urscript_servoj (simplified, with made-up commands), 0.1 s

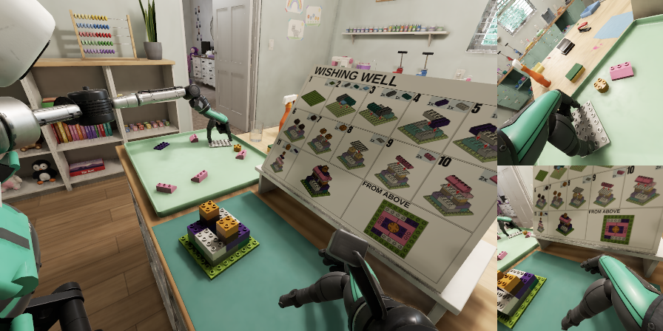R joints 93 108 -84 125 -52 33 -172, 463 -292 64, 0 70 -72, 100 0 0, 96, tips 15 -12 123, 21 106 124, 4 106 125, -13 107 122, -28 104 102. L joints 104 37 -79 39 100 -58 -32, 769 334 29, 1 0 -100, -88 47 -1, 49, tips 15 -5 124, 15 -93 127, 6 -44 74, -10 -40 66, -21 -39 60. Torso joints 104. Camera 222 -382 393, 63 62 -48, 72 -70 4
right: servoj([1.6147, 1.8871, -1.4735, 2.1884, -0.9058, 0.5765, -2.9964])
right: rq_move(0)
right: set_thumb([0.015, -0.012, 0.123])
right: set_index([0.021, 0.106, 0.124])
right: set_middle([0.004, 0.106, 0.125])
right: set_ring([-0.013, 0.107, 0.122])
right: set_little([-0.028, 0.104, 0.102])
left: servoj([1.8084, 0.6454, -1.3782, 0.6745, 1.7413, -1.0160, -0.5639])
left: rq_move(125)
left: set_thumb([0.015, -0.005, 0.124])
left: set_index([0.015, -0.093, 0.127])
left: set_middle([0.006, -0.044, 0.074])
left: set_ring([-0.010, -0.040, 0.066])
left: set_little([-0.021, -0.039, 0.060])
set_torso([0.104])

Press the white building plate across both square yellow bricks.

left: rq_move(128)
left: set_thumb([0.015, -0.010, 0.124])
left: set_index([0.015, -0.102, 0.125])
left: set_middle([0.006, -0.044, 0.075])
left: set_little([-0.021, -0.040, 0.060])
